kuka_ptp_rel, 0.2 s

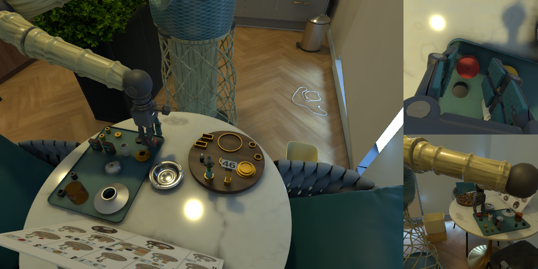R joints 74 66 78 124 69 72 1, 543 -296 799, 0 0 -100, 88 -47 0, 49. Torso joints 717. Camera 1169 -229 1431, -68 13 -72, 22 98 -3

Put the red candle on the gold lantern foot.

PTP_REL {A1 -0.09, A2 0.81, A3 -0.32, A4 0.39, A5 -0.31, A6 -0.34, A7 -0.30}
